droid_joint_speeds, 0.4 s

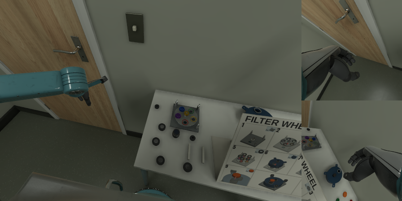R joints 41 58 3 98 72 -97 -11, 472 -438 343, 0 0 -100, 92 39 0, 35, tips 15 22 125, 24 71 126, 7 72 126. L joints 69 63 -86 119 38 -95 116, 435 363 142, -1 0 -100, -54 -84 1, 33, tips 15 -23 124, 24 -71 125, 7 -71 125. Torso joints 369. Base. Head 10 52. Camera 123 14 618, 60 11 -79, 18 -98 0

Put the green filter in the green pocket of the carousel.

[0.01, 0.00, -0.01, 0.02, 0.00, -0.01, 0.02, 0.64, 0.000, 0.000, 0.000, 0.000, 0.000, 0.000, 0.000, 0.000, 0.000, 0.00, 0.01, 0.00, 0.00, 0.00, 0.02, 0.00, 0.65, 0.000, 0.000, 0.000, 0.000, 0.000, 0.000, 0.000, 0.000, 0.000, 0.000, 0.005, -0.252, -0.560, 0.00, 0.00]
